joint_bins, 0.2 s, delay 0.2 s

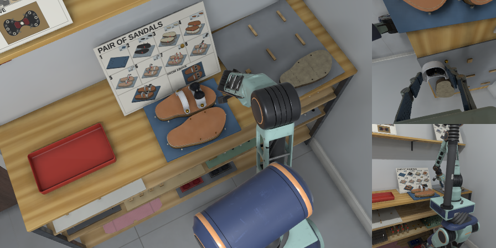R joints 19 18 10 129 -55 40 -59, 401 -201 77, 4 -49 -87, 100 8 0, 71. Torso joints 304. Base. Camera -124 277 1428, 38 -13 -92, -44 -90 -5

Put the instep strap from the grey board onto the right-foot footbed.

128 128 128 128 128 128 128 120 128 128 128 128
